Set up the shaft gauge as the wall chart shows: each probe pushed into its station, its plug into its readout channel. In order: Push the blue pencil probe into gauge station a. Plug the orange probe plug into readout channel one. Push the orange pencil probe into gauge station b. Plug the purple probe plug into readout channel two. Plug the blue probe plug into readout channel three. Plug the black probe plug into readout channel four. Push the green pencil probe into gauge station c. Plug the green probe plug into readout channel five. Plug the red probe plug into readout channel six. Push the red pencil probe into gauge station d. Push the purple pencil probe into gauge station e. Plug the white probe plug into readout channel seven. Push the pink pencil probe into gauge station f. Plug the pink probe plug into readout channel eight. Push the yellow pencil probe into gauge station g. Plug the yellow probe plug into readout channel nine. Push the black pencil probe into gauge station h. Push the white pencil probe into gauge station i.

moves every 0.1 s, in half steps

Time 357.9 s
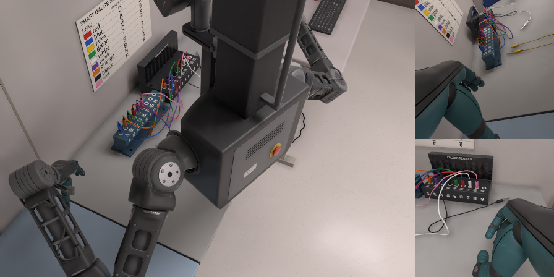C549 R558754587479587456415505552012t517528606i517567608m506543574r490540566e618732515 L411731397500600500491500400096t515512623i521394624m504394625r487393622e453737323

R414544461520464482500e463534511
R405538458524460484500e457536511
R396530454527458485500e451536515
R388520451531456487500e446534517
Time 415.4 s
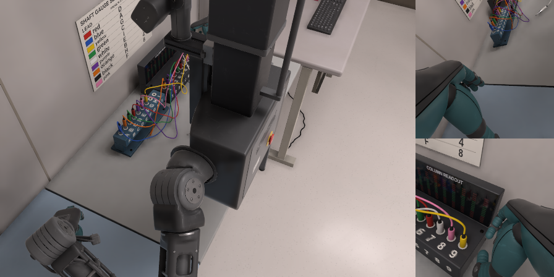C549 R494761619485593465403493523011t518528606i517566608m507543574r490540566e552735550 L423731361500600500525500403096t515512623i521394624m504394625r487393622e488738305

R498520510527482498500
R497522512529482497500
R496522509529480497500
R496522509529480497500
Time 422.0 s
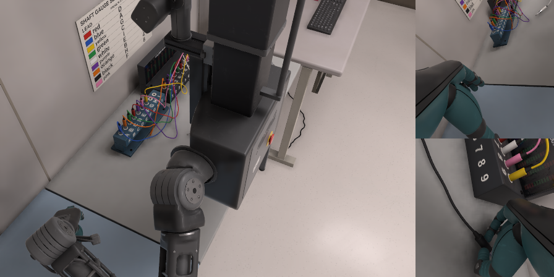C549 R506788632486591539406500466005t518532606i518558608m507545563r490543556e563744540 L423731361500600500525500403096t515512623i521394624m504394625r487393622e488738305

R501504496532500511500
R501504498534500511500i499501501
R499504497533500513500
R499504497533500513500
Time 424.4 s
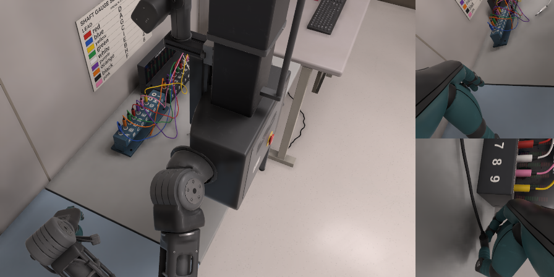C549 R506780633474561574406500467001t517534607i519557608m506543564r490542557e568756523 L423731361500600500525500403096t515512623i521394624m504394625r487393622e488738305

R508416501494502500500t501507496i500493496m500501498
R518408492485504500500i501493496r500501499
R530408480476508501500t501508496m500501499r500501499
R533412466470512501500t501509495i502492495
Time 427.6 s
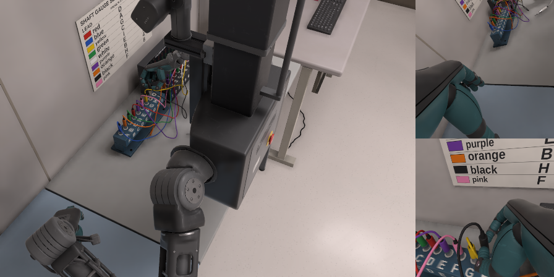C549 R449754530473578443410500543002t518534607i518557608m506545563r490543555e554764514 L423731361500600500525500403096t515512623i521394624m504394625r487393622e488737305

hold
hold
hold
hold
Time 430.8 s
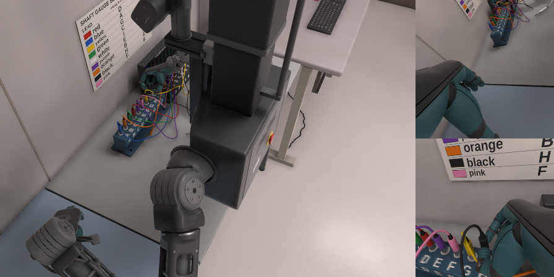C549 R448758531473576441410501543002t517534607i518557609m506545563r490543555e554765512 L423731361500600500525500403096t515512623i521394624m504394625r487393622e488737305

hold
Rt502514493i502487492
R502502501t502516492i503486491
R502508501
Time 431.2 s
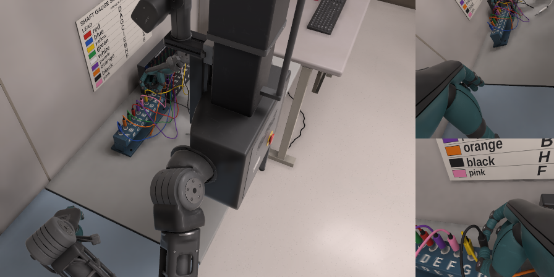C549 R448758531473576441410500543001t516534607i521557609m506545563r490543555e555764512 L423731361500600500525500403096t515512623i521394624m504394625r487393622e488737305

R500512500
R500516500t503517490i502484489
R500516500t503518489i503483489
R502518501
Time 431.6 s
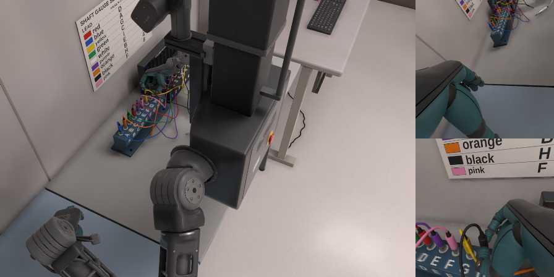C549 R448760531472576441410500543001t518534607i519557609m506545563r490543555e555765511 L423731361500600500525500403096t515512623i521394624m504394625r487393622e488737305

R501520498
R501522496
R501522496
R501522498
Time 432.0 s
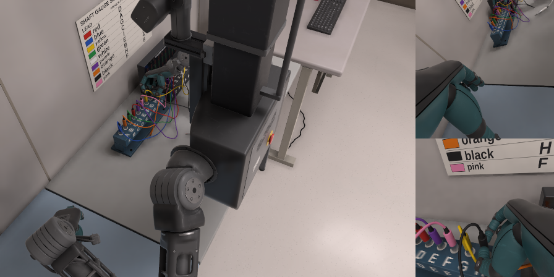C549 R448763531472576442410500543002t518534607i520557608m506545563r490543555e556765510 L423731361500600500525500403096t515512623i521394624m504394625r487393622e488737305

R503522499
R503522497
R503522497
hold
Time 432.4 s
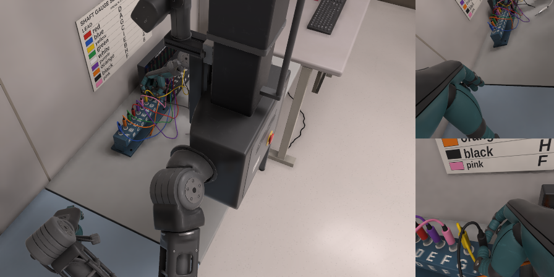C549 R448764531472576442410500543002t519534606i520557608m506545563r490543555e557765510 L423731361500600500525500403096t515512623i521394624m504394625r487393622e488737305

R501520496
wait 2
R502516494
Rt500518490
Rt500514493i502487492m500500502r500499502
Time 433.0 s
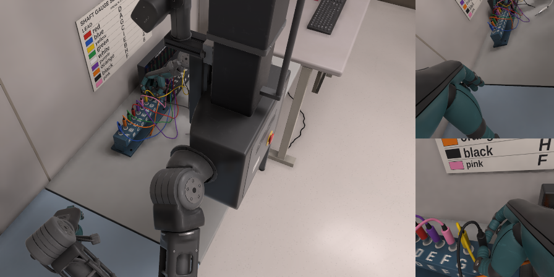C549 R448764531472576442410500543002t519534606i519557608m506545563r490543555e557765510 L423731361500600500525500403096t515512623i521394624m504394625r487393622e488737305

Rt499505498i500498497m500499506r500498506
Rt498496500i499507499m500497508r500498506
Rt498494501i499509500m500499508r500499506
Rt498492502i498509501r500499505
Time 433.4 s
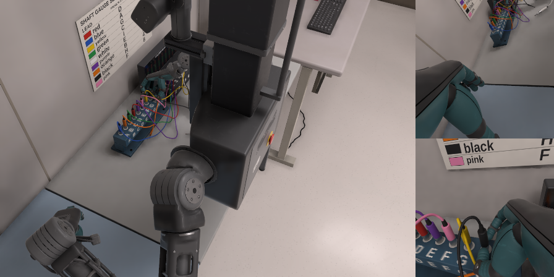C549 R449766531473576441410501543008t518530607i518564608m506543572r490541563e557765509 L423731361500600500525500403096t515512623i521394624m504394625r487393622e488737305

Rt498494500i499504500m500501503r500499504
R499500502
Ri500499500r500500501
R504490510t500499500
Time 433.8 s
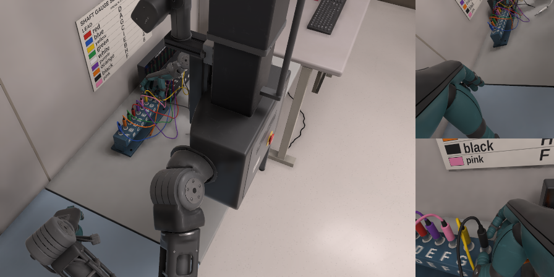C549 R449766531473576441410501543014t517526606i517567608m506543574r490540566e557765509 L423731361500600500525500403096t515512623i521394624m504394625r487393622e488737305

R512476524
R522460532502498501500t500501500
R528452533506494502500t501502500
R529456520510488508500
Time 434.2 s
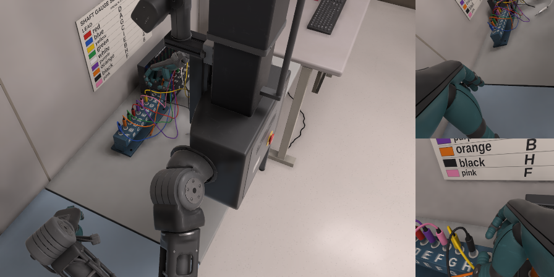C549 R454757537473578443408498540013t517527606i517566608m506543574r490540566e557763515 L423731361500600500525500403096t515512623i521394624m504394625r487393622e488737305

R524464505516480515500
R523470496519476518500t500501500
R522472494520476519500
R523474492520476519500
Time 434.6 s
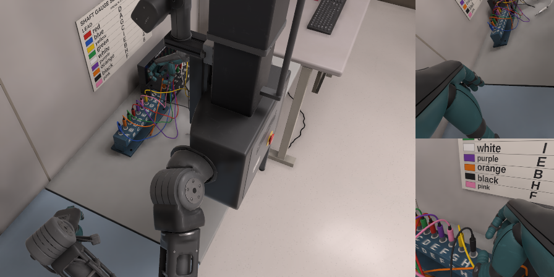C549 R459750537472582450404480522011t517528606i517566608m506543574r490540566e561762516 L423731361500600500525500403096t515512623i521394624m504394625r487393622e488737305

R524476488520474519500
R526480484519474516500
R527484481519476516500e512502485
R528490479520476519500
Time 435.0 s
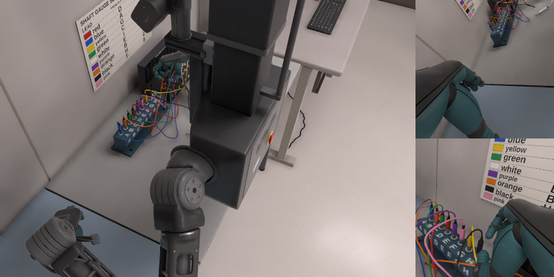C549 R464746534469585458406466500011t517528606i517566608m506543574r490540566e564761514 L423731361500600500525500403096t515512623i521394624m504394625r487393622e488737305

R527498474520474519500
R527504474519474518500
R526506474519476518500
R522510472519476516500
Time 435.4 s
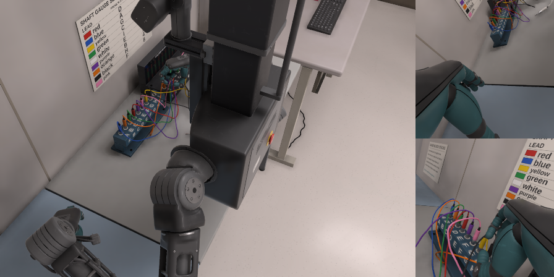C549 R470747528464587465414455477011t517528606i517566608m506543574r490540566e568762509 L423731361500600500525500403096t515512623i521394624m504394625r487393622e488737305

R522514472521474517500
R521516474520474519500
R521516474519476518500
R521516474519476518500
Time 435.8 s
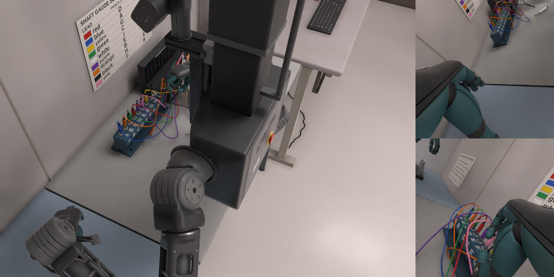C549 R474750523458586472427449454011t517528606i517566608m506543574r490540566e572762503 L423731361500600500525500403096t515512623i521394624m504394625r487393622e488737305

R521518474521476517500
R521518474521476517500e512502475
R522520477519474518500e510500474
R522520478519474518500e513498477
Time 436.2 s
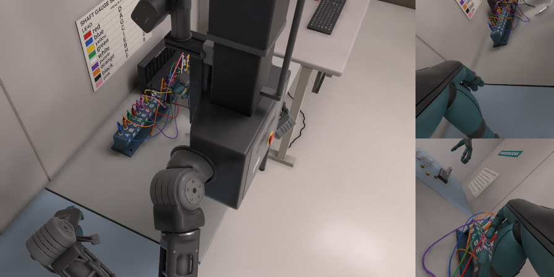C549 R479754517451584476445449434011t517528606i517566608m506543574r490540566e575762497 L423731361500600500525500403096t515512623i521394624m504394625r487393622e488737305

R522522478521476517500
R522522478521476517500
R523522481520474519500
R522524483519474518500
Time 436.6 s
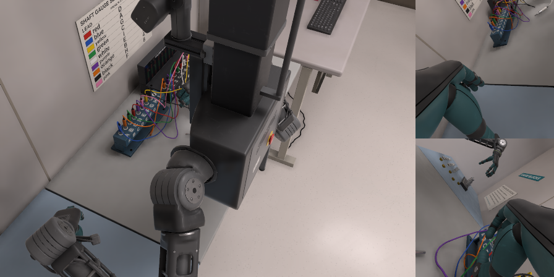C549 R483759513443580480466455417011t517528606i517566608m506543574r490540566e579761492 L423731361500600500525500403096t515512623i521394624m504394625r487393622e488737305

R521526485519476516500
R521528485521476517500
R521528485520476519500
R523528485520476519500
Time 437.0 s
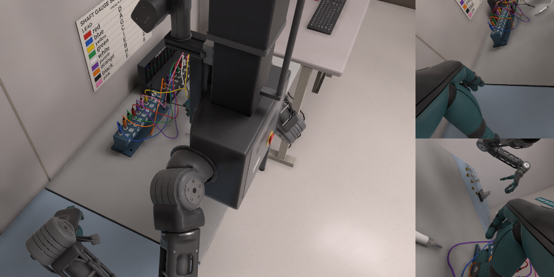C549 R488765510436575481487466407011t517528606i517566608m506543574r490540566e583759489 L423731361500600500525500403096t515512623i521394624m504394625r487393622e488737305

R522526487521476517500e525484497
R522528487519474516500e538474513
R522528489519474516500e534476511
R522528489521476517500e522484498
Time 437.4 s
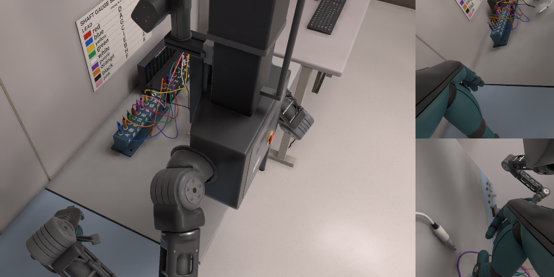C549 R492770507431570480507479403011t517528606i517566608m506543574r490540566e590755490 L423731361500600500525500403096t515512623i521394624m504394625r487393622e488737305

R520528487520476519500
R519526486519478518500
R517522490516480515500
R514516493513484510500
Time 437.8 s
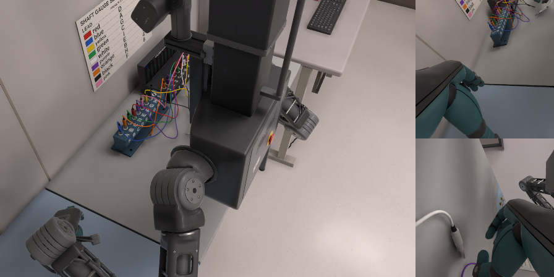C549 R496776504426563477527496404011t517528606i517566608m506543574r490540566e593752487 L423731361500600500525500403096t515512623i521394624m504394625r487393622e488737305

R510512496510490508500
R505508498505494504500
hold
hold
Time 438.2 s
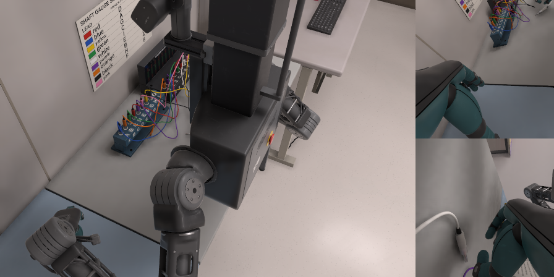C549 R497777504425562476530500405011t517528606i517566608m506543574r490540566e594751487 L423731361500600500525500403096t515512623i521394624m504394625r487393622e488737305

hold
R500508500500506500500
R499516502500512500500
R499522502500514500500
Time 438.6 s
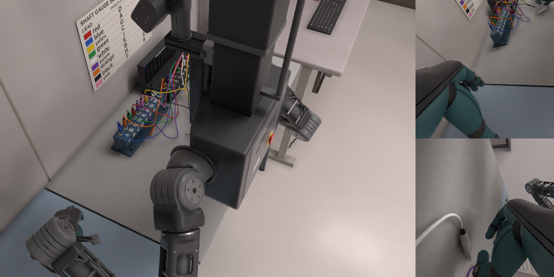C549 R497780504424562480525500403011t517528606i517566608m506543574r490540566e595751485 L423731361500600500525500403096t515512623i521394624m504394625r487393622e488737305

R497526501500514500500
R498528499
R500530500
R499526502
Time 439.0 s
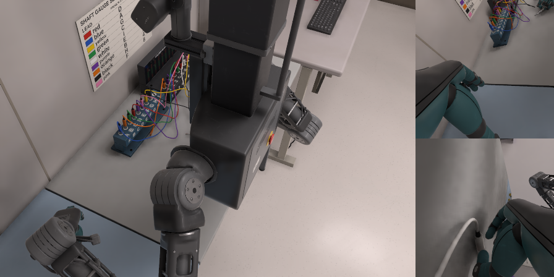C549 R497786504423562484520500402011t517528606i517566608m506543574r490540566e595751481 L423731361500600500525500403096t515512623i521394624m504394625r487393622e488737305

R499518502
R500510500
hold
hold
Rt501504500i501495500
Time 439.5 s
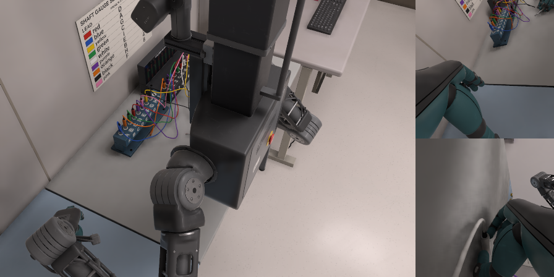C549 R497788505423562484520500402011t517528606i517566608m506543574r490540566e595751481 L423731361500600500525500403096t515512623i521394624m504394625r487393622e488737305

hold
Ri501495500
Rt500502500i500495500
Rt500502500i500495500
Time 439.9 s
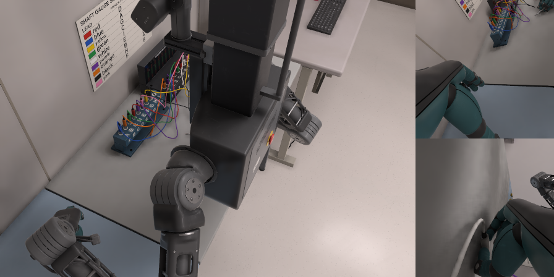C549 R497788504423562484520500402004t517532606i518560608m506543574r490540566e595751481 L423731361500600500525500403096t515512623i521394624m504394625r487393622e488737305

R500502500t500502500i500495500
Rt500503500i500497500
Rt501502499i501497498
Rt501508496i502491495m500500498r500500497
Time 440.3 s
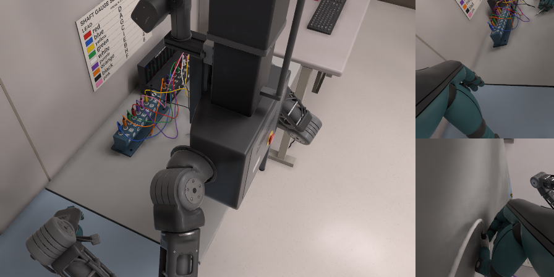C549 R497788504423562484520500402002t517534607i518558608m506543574r490540566e595751481 L423731361500600500525500403096t515512623i521394624m504394625r487393622e488737305

Rt502513492i503486491m500500497
Rt502514492i503485491m500500497r500500497
Rt502515492i503484491m500500497r500500497
Rm500500497
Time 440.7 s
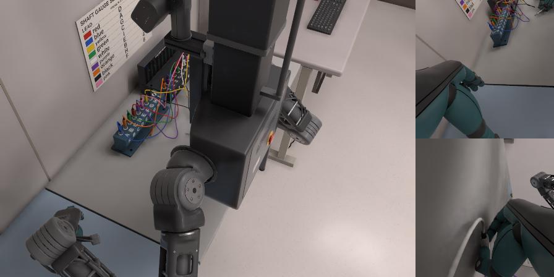C549 R497788504423562484520500402001t517534606i518558608m506543570r490540562e595751481 L423731361500600500525500403096t515512623i521394624m504394625r487393622e488737305

R500500500m500500497r500500497
R497488501i504484490m500500497r500501497
R494474500
R488456502500502500500t501512493i503488492m500500497r500501497
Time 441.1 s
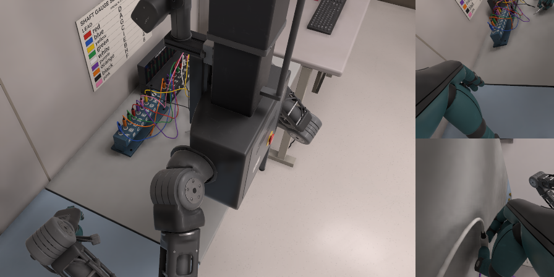C549 R496784504423562484520500402001t518534606i518557608m506543566r490541558e595751481 L423731361500600500525500403096t515512623i521394624m504394625r487393622e488737305

R485444505498504499500t500507496i502492495m500500497
R484450509490512492500r500501498
R483462510482520486500m500501498e483514506
R483466510478524485500r500502499e480516503
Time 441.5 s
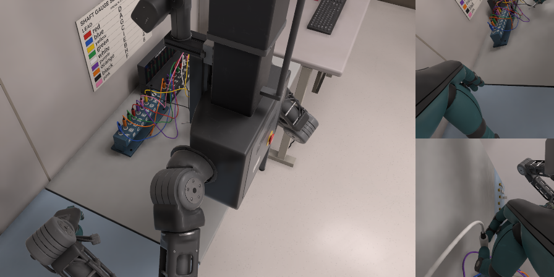C549 R493775506425565487511492401001t518534606i519557608m506544563r490542556e592753484 L423731361500600500525500403096t515512623i521394624m504394625r487393622e488737305

R483468510479524483500e483514506
R482468512479524483500
R482468512479524483500
R480468512479524483500
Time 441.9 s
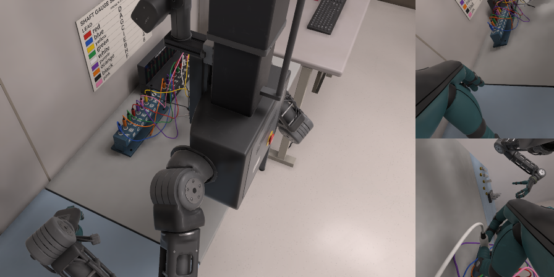C549 R489767509433573488488474404002t518534606i519557608m506544562r490544555e589756486 L423731361500600500525500403096t515512623i521394624m504394625r487393622e488737305

R480468512479524483500
R481468514478524485500
R483468515478524485500
R483470515479524483500
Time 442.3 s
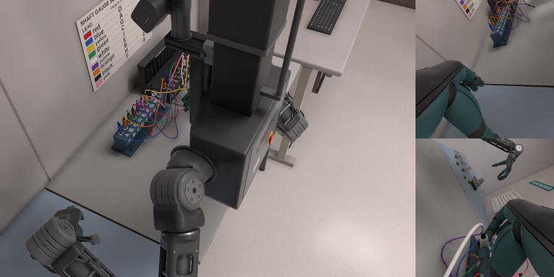C549 R486761512439578487470463412002t518534606i519557608m506544562r490544555e585758489 L423731361500600500525500403096t515512623i521394624m504394625r487393622e488737305

R481470516479524483500
R481470516479524483500
R482470519479526483500
R483472521479526483500
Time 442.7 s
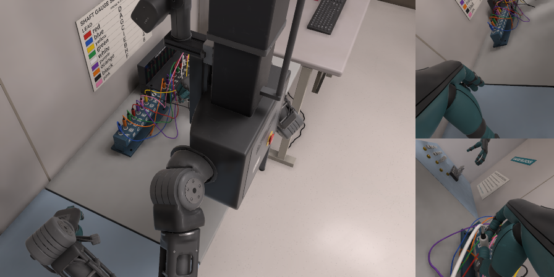C549 R481754516449584484447454429002t518534606i519557608m506544562r490544555e582759494 L423731361500600500525500403096t515512623i521394624m504394625r487393622e488737305

R483472521478524485500
R484474524478524485500
R484474524479524483500
R484474524479524483500
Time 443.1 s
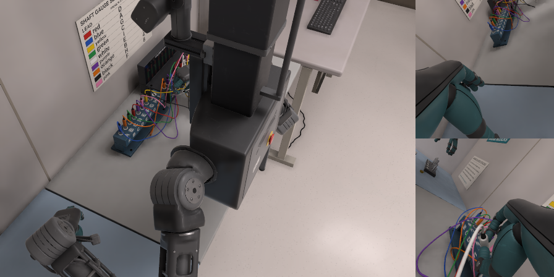C549 R478748521456587478430451448002t518534606i519557608m506544562r490544555e578760501 L423731361500600500525500403096t515512623i521394624m504394625r487393622e488737305

R483476526479526483500
R484478528479526483500
R484478528479524483500
R484478530481524484500
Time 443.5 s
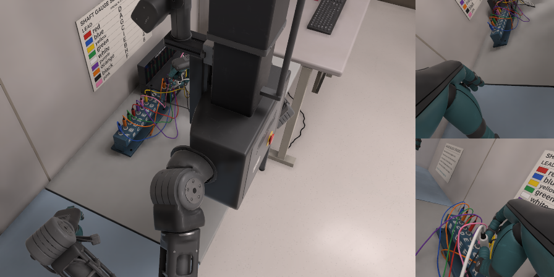C549 R475743526463588471416455471002t518534606i519557608m506544562r490544555e575759508 L423731361500600500525500403096t515512623i521394624m504394625r487393622e488737305

R484480528481524484500
R483480528479524483500
R480482529479526483500
R478484528479526483500
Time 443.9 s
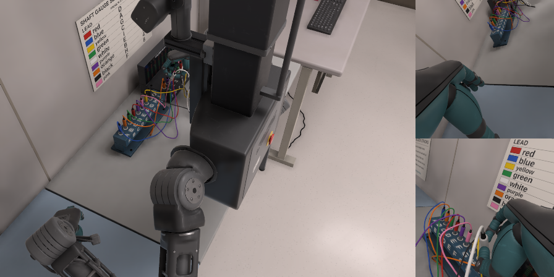C549 R471738533468588464407464494002t518534606i519557608m506544562r490544555e572758516 L423731361500600500525500403096t515512623i521394624m504394625r487393622e488737305

R477486525479524483500
R473490524479524483500
R470492522479524483500
R467496519480526486500
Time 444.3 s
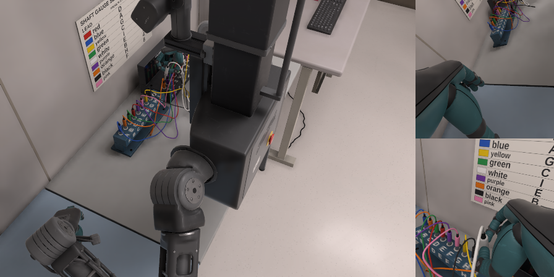C549 R465736537472585455404477516002t518534606i519557608m506544562r490544555e567755524 L423731361500600500525500403096t515512623i521394624m504394625r487393622e488737305

R465500516481526484500
R464504514479524483500
R463508511479524483500
R462518509482522486500
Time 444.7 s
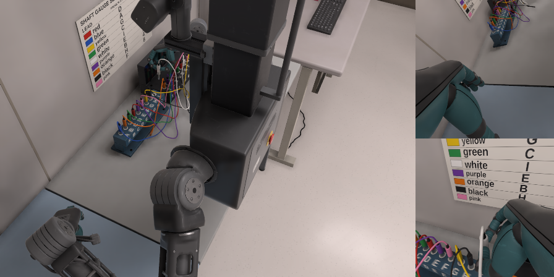C549 R458737540473581447406492534002t518534606i519557608m506544562r490544555e562753530 L423731361500600500525500403096t515512623i521394624m504394625r487393622e488737305

R466530504485520488500
R477550493490512494500
R486566486496504499500t501507497m500501500
R495560485e510520465
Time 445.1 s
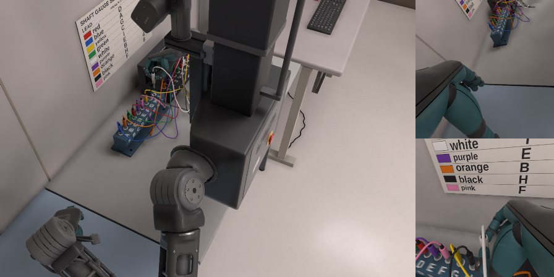C549 R452749538473578443410500543002t518534606i519557608m506545562r490544555e561755528 L423731361500600500525500403096t515512623i521394624m504394625r487393622e488737305

R498544488
R498522495
hold
hold
hold
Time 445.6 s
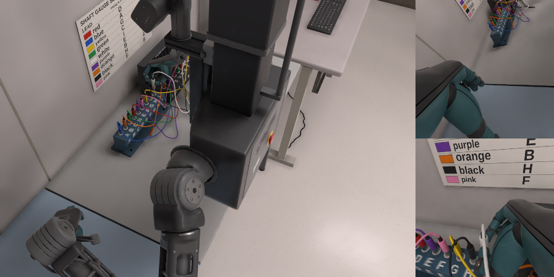C549 R452753537473578444410500543002t518534606i519557608m506545562r490544555e562757524 L423731361500600500525500403096t515512623i521394624m504394625r487393622e488737305

R500500500
R497502501499500502500
R497504503499500504500
R497506501
R499506502
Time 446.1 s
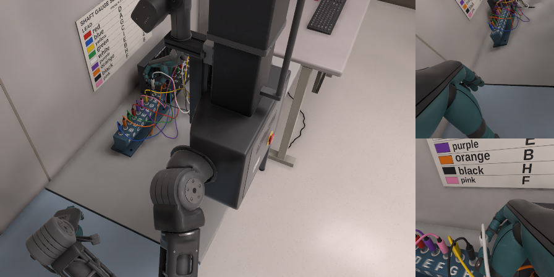C549 R451754537471577443410498543002t518534606i519557608m506545562r490544555e562757523 L423731361500600500525500403096t515512623i521394624m504394625r487393622e488737305

R500506500
R500506500
R500506500
R500504500
